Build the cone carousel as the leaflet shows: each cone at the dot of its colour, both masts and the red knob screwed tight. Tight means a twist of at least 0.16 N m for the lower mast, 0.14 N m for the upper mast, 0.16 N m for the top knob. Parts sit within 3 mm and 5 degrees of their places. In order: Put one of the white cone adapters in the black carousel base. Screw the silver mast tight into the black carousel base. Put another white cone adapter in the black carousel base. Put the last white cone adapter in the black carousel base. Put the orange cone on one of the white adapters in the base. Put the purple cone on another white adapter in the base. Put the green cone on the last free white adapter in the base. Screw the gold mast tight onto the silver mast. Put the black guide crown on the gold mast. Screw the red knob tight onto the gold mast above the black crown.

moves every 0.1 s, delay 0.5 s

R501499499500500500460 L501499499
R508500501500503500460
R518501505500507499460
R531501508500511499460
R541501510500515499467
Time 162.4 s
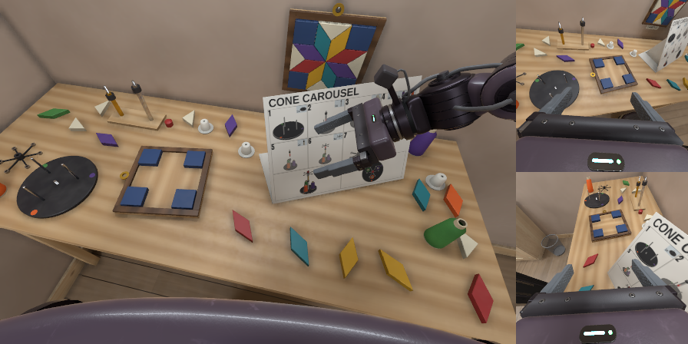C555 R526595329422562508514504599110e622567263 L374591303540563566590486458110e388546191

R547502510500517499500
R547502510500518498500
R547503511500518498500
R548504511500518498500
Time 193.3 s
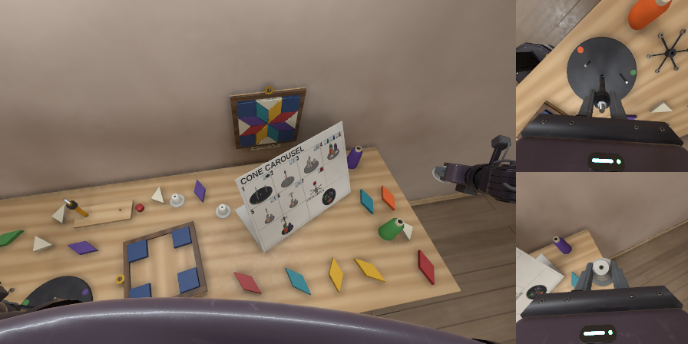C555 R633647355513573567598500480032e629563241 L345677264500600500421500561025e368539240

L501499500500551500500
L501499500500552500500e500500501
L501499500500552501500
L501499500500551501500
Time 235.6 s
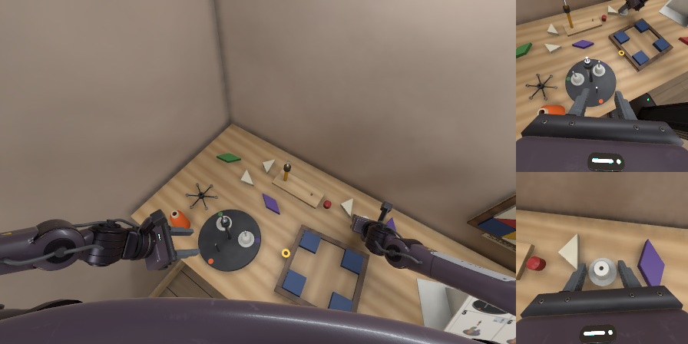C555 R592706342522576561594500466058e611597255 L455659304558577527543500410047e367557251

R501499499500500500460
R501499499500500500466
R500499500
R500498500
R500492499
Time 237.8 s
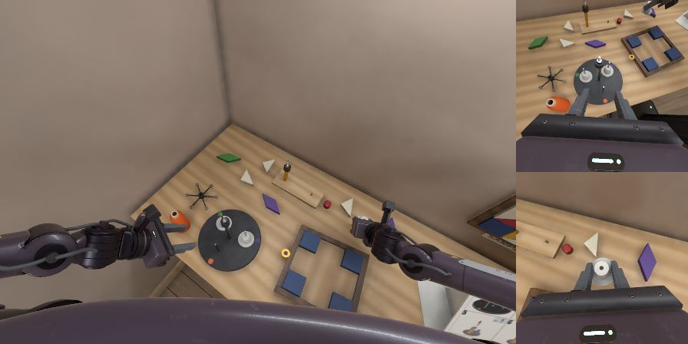C555 R581688332511576564599499483033e620585248 L451656307552577537559500419047e367553250

R447485480500483501500 L484496510500483500500
R446488480500483500500 L484499510500483500500
R445491483500483500500e490515514 L484502509501484500500
R444492486500483500500e487518518 L486504507501485500500
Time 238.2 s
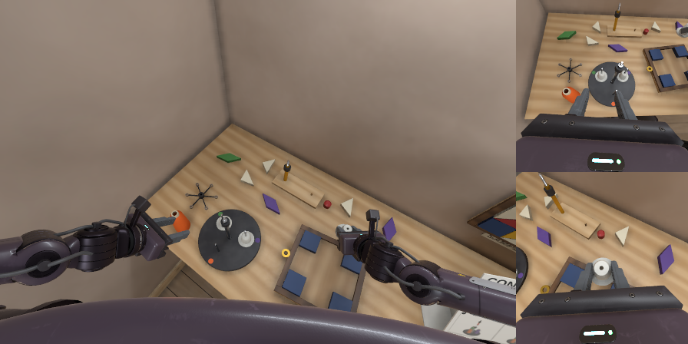C555 R561678321495577564600499509033e623581245 L444654313540577550579500438047e367550250

R443495488500483500500e483521520 L490505504500488500500
R442499490500483501500 L495505501500492501500
R443502493500483500500 L498503499500496501500
R444503495500483500500
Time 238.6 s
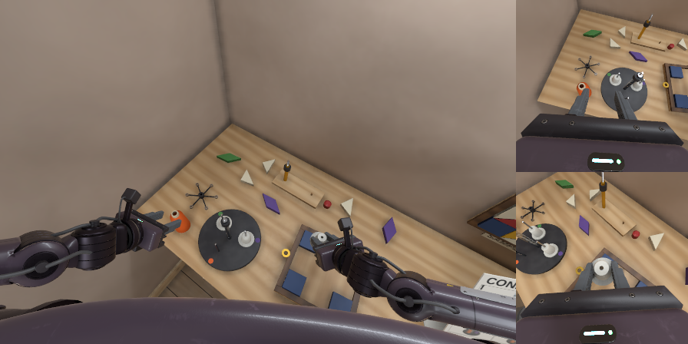C555 R538672311478577561594499534033e621584247 L437653318525577559592499461047e367549250

R446505498500483500500
R447508501500483500500 L501499499
R447512506500483501500
R448515509499484501500
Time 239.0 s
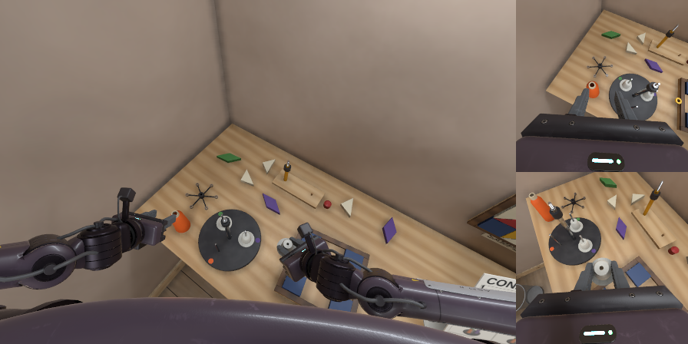C555 R513670306463576553582499557033e614594255 L433655321514577563598499479047e367553250

R455516511499485500500
R462515511500486500500
R472513510500489500500
R482509507500493500500
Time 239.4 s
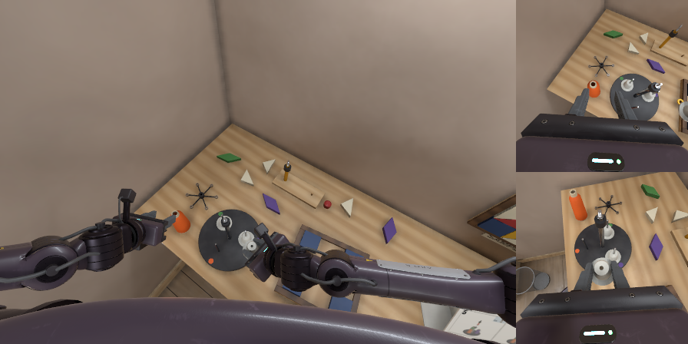C555 R488673305451577542564499577033e600603266 L433655320513577563598500480047e368554250

R492504504500496501500
hold
hold
R501499499
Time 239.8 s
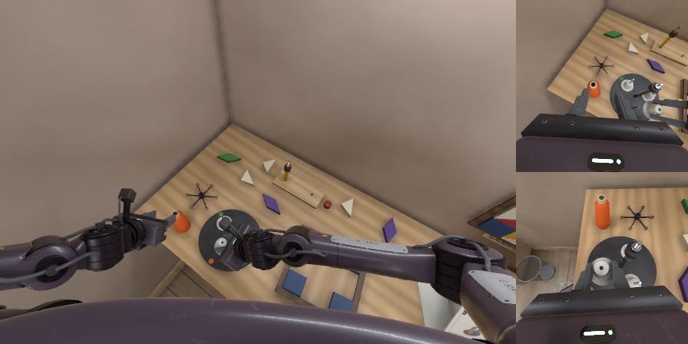C555 R468680310443577529545499589033e583608276 L433655320513577563598500480047e368554250

hold
hold
L500499500
hold
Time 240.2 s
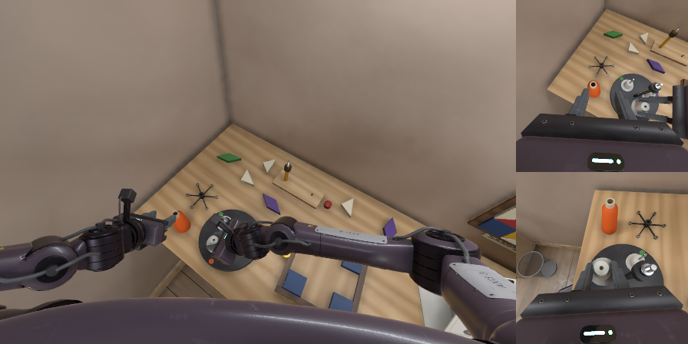C555 R463683312441577525538500592033e577609279 L433655320513577563598500480047e368554250

hold
hold
R501500500
hold
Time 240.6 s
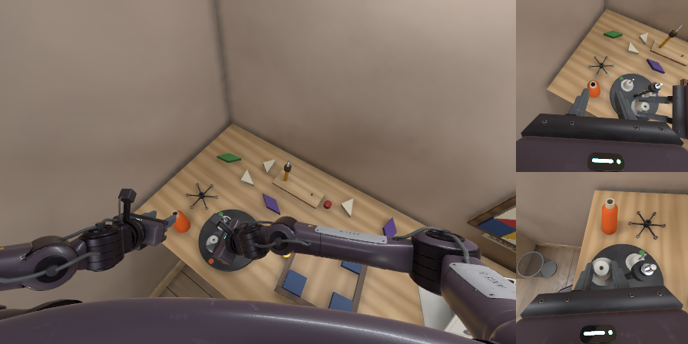C555 R462683312441577525538500592033e577609279 L433655320513577563598500479047e368554250

R500503500
R500507500
R501510499
R501510499
R502511499500500499500
hold
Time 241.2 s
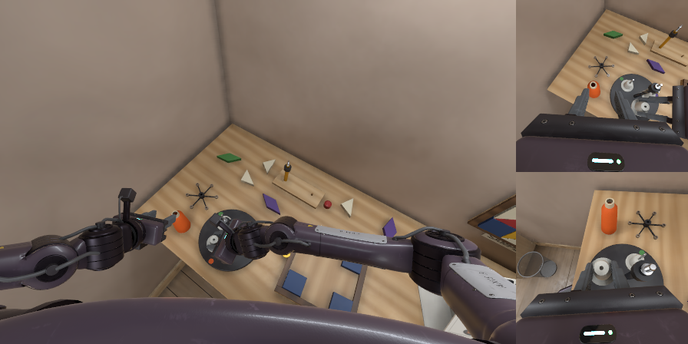C555 R462683312441576525538500592033e577609279 L433655321513577563598500479047e368554250

hold
hold
R501510500
R501522500
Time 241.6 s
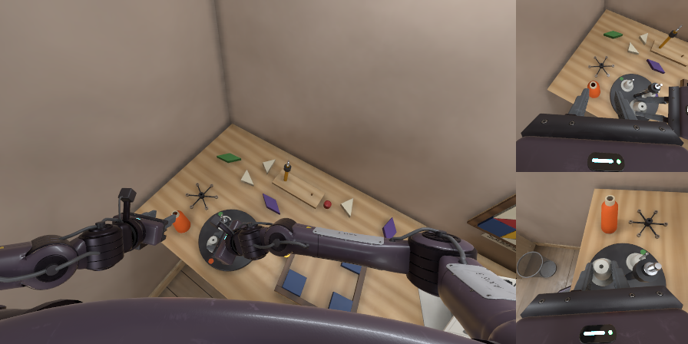C555 R462685313440576525538500592033e575609279 L433655321513577563598500479047e368554250

R500529501
R500530502
R500523501
R500515501501500500514
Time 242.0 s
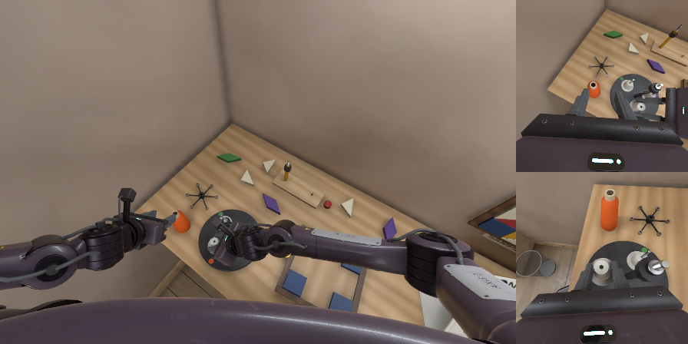C555 R462688312441577525538500592033e575610278 L433655321513577563598500479047e368554250

R500507501
hold
hold
hold
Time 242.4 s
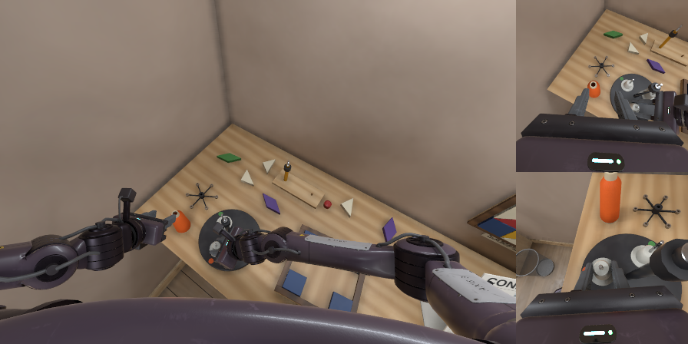C555 R462700313441577524538500593033e570612277 L433655321513577563598500479047e368554250

hold
hold
R502499497
hold
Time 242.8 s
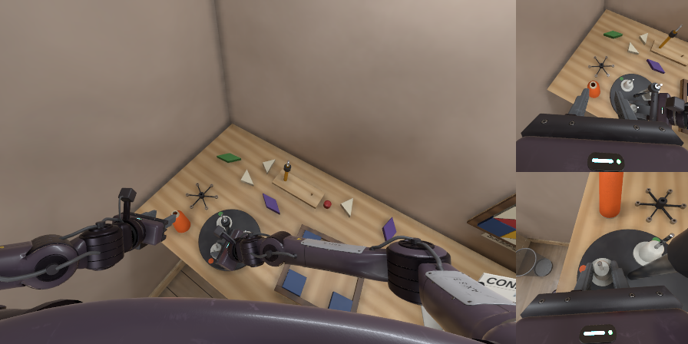C555 R462703313441577525538499592038e567613277 L433655321513577563598500479047e368554251

hold
hold
hold
hold
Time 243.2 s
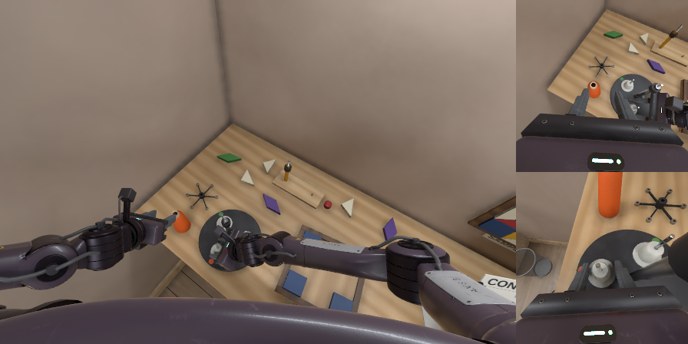C555 R462704313441577525538499593047e568613276 L433655321513577563598500480047e368554250

hold
R502499499
hold
hold
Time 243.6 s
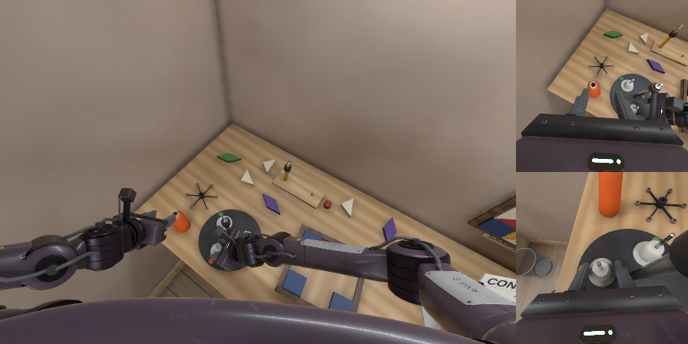C555 R462704313441577525538499593047e568613276 L433655321513577563598500480047e368554250

hold
R505491497 L499501509500496500525
R510481494 L497504519500492500500
R515474493 L497515525499487500500
R517471493 L497526526499484500500
R516474494 L496532519499484500500
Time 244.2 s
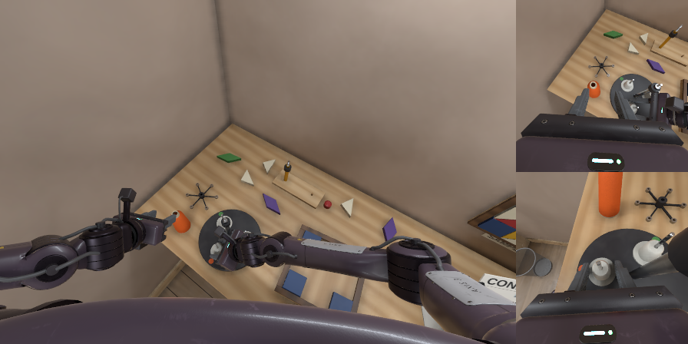C555 R462704313441577525538499593047e568613276 L433655321513577563598500480047e368554250

R512480495 L496534511499485500500
R506489496 L498530504499488500500
L500523500499491500500
L500512499500495500500
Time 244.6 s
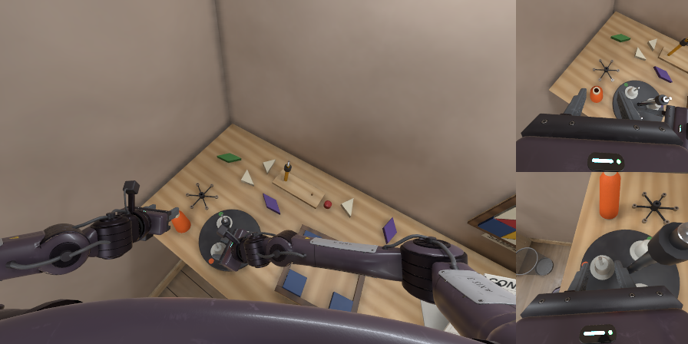C555 R466697311441577525538499593047e575611277 L432659328506577563600499491064e369562252

hold
R501499499
hold
hold
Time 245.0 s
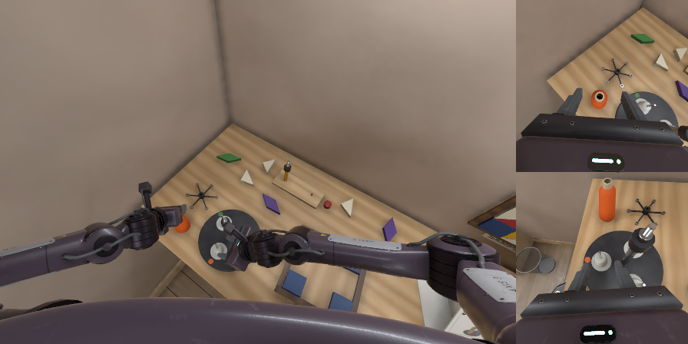C555 R471688309441577525538499592047e583608276 L430673334493578562599499513072e374580254

hold
hold
hold
L502499499
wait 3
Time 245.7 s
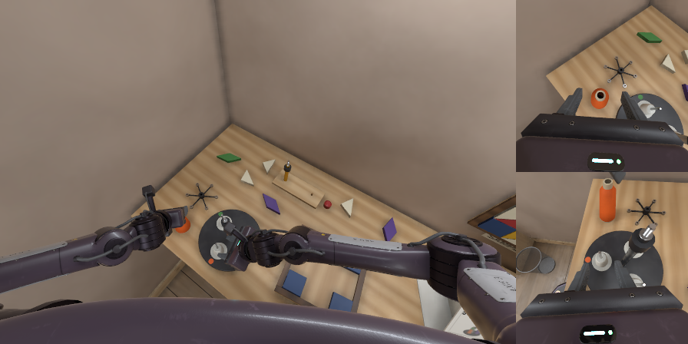C555 R471688309441577525538499593047e583608276 L429676334490578561598499517072e375584254

L499514501500499501500
L497528504
L498532506
L499529506
L500523504
L500516502
